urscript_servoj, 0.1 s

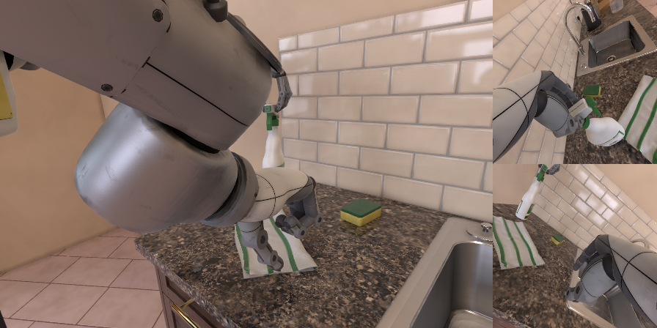R joints 78 62 -97 103 -144 10 -124, 630 -124 1079, 23 24 -94, 64 69 33, 23, tips 14 23 134, 16 78 136, 7 47 80, -11 44 71. L joints 39 69 -30 116 63 -70 30, 648 346 1211, 0 0 -100, -95 32 0, 18, tips 16 -36 133, 24 -70 135, 6 -71 134, -11 -71 132. Torso joints 918. Camera 596 -445 1284, -3 96 -28, 100 1 -7
servoj([1.3654, 1.0848, -1.6883, 1.7949, -2.5069, 0.1755, -2.1617]) # right
rq_move(198) # right
set_thumb([0.014, 0.023, 0.134]) # right
set_index([0.016, 0.078, 0.136]) # right
set_middle([0.007, 0.047, 0.080]) # right
set_ring([-0.011, 0.044, 0.071]) # right
servoj([0.6795, 1.2073, -0.5234, 2.0320, 1.1032, -1.2246, 0.5301]) # left
rq_move(211) # left
set_thumb([0.016, -0.036, 0.133]) # left
set_index([0.024, -0.070, 0.135]) # left
set_middle([0.006, -0.071, 0.134]) # left
set_ring([-0.011, -0.071, 0.132]) # left
set_torso([0.918])

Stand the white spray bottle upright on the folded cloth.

servoj([1.3631, 1.0864, -1.6861, 1.7966, -2.5082, 0.1761, -2.1620]) # right
servoj([0.7125, 1.1579, -0.5598, 2.0984, 1.0317, -1.2883, 0.6454]) # left
rq_move(248) # left
set_thumb([0.018, -0.068, 0.118]) # left
set_index([0.022, -0.050, 0.127]) # left
set_middle([0.006, -0.060, 0.130]) # left
set_ring([-0.011, -0.066, 0.131]) # left
